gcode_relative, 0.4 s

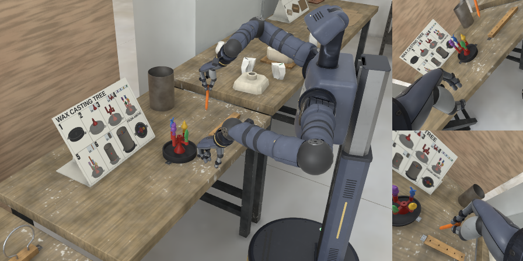R 513 -94 1054, -1 -1 -100, 95 -32 0, 1, tips 14 36 124, 24 49 125, 7 55 125, -10 43 56, -22 42 51. L 405 301 963, 1 0 -100, -82 57 -1, 30, tips 15 -24 124, 24 -69 126, 6 -70 125, -10 -41 66, -21 -39 60. Base. Camera 160 1525 1887, 20 -82 -54, -97 -24 0

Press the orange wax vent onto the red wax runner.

T1 G91 G1 X31.3 Y57.0 Z15.3 A-0.1 B0.4 C0.0 S0.0
T2 G91 G1 X0.0 Y0.0 Z0.0 A0.0 B0.0 C0.0 S30.3
